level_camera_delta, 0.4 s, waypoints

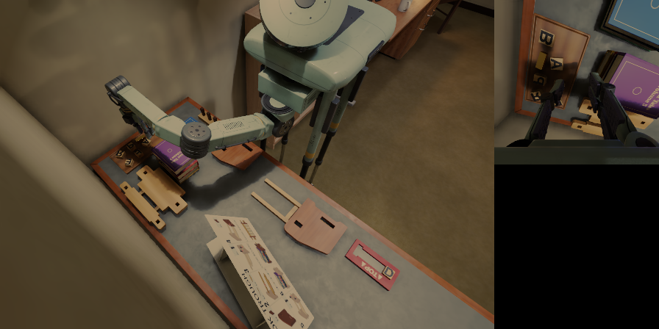R -468 857 712, 2 100 0, 92 -2 -39, 43. Base. Camera 1004, -1 85 53, 100 2 0

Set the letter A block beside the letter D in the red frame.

R457552529500506502500 B500500500
